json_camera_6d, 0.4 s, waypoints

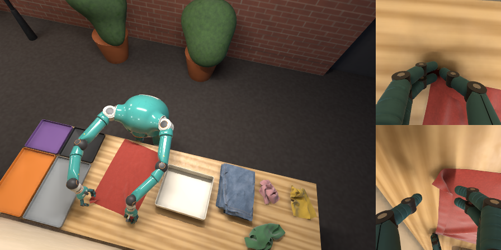R -713 548 1503, 16 70 70, 25 -71 66, 55, tips 0 -37 145, 12 35 147, -12 35 147. L -411 693 1491, -16 82 55, -97 -23 6, 2, tips 0 10 145, 12 -9 147, -12 -9 146. Base. Camera 2483, 5 -48 -87
{"right": {"position": [-0.713, 0.548, 1.503], "rotation": [-0.955, -0.067, 0.288, 0.248, -0.711, 0.658], "gripper": 0.055, "thumb": [0.000, -0.037, 0.145], "index": [0.012, 0.035, 0.147], "middle": [-0.012, 0.035, 0.147]}, "left": {"position": [-0.411, 0.693, 1.491], "rotation": [-0.177, 0.522, -0.834, -0.972, -0.227, 0.065], "gripper": 0.002, "thumb": [0.000, 0.010, 0.145], "index": [0.012, -0.009, 0.147], "middle": [-0.012, -0.009, 0.146]}, "base": [0.000, 0.000, 0.000]}

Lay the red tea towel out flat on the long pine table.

{"right": {"position": [-0.718, 0.547, 1.507], "rotation": [-0.844, -0.229, 0.485, 0.491, -0.691, 0.530], "gripper": 0.056, "thumb": [0.000, -0.037, 0.145], "index": [0.012, 0.036, 0.146], "middle": [-0.012, 0.036, 0.147]}, "left": {"position": [-0.411, 0.694, 1.493], "rotation": [-0.177, 0.523, -0.834, -0.972, -0.226, 0.064], "gripper": 0.003, "thumb": [0.000, 0.010, 0.145], "index": [0.012, -0.010, 0.147], "middle": [-0.012, -0.010, 0.147]}, "base": [0.000, 0.000, 0.000]}
